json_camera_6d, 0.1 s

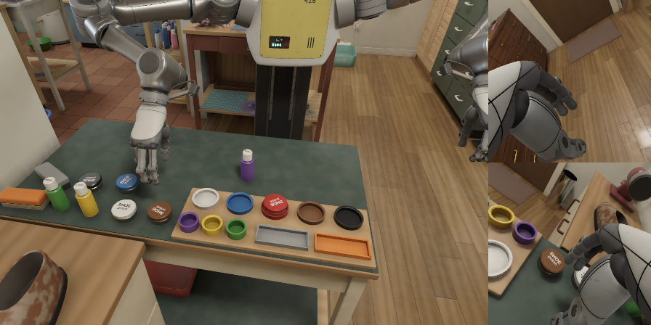R -204 11 757, 0 79 61, -20 60 -78, 72, tips 11 7 134, 26 95 136, 7 95 135, -11 43 71. L 552 -33 764, 0 78 63, -6 -63 78, 42, tips 14 -21 135, 25 -80 135, 7 -80 135, -12 -81 131. Base. Camera 1376, 0 -78 -63
{"right": {"position": [-0.204, 0.011, 0.757], "rotation": [0.980, 0.123, -0.157, -0.199, 0.596, -0.778], "gripper": 0.072, "thumb": [0.011, 0.007, 0.134], "index": [0.026, 0.095, 0.136], "middle": [0.007, 0.095, 0.135], "ring": [-0.011, 0.043, 0.071]}, "left": {"position": [0.552, -0.033, 0.764], "rotation": [-0.998, 0.036, -0.050, -0.062, -0.627, 0.777], "gripper": 0.042, "thumb": [0.014, -0.021, 0.135], "index": [0.025, -0.080, 0.135], "middle": [0.007, -0.080, 0.135], "ring": [-0.012, -0.081, 0.131]}, "base": [0.000, 0.000, 0.000]}

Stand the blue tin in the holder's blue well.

{"right": {"position": [-0.248, 0.007, 0.768], "rotation": [0.970, 0.156, -0.184, -0.241, 0.589, -0.771], "gripper": 0.073, "thumb": [0.012, 0.006, 0.134], "index": [0.026, 0.095, 0.136], "middle": [0.007, 0.095, 0.135], "ring": [-0.011, 0.044, 0.071]}, "left": {"position": [0.552, -0.033, 0.764], "rotation": [-0.998, 0.037, -0.049, -0.062, -0.627, 0.777], "gripper": 0.043, "thumb": [0.013, -0.021, 0.134], "index": [0.025, -0.080, 0.135], "middle": [0.007, -0.080, 0.135], "ring": [-0.012, -0.081, 0.131]}, "base": [0.000, 0.000, 0.000]}
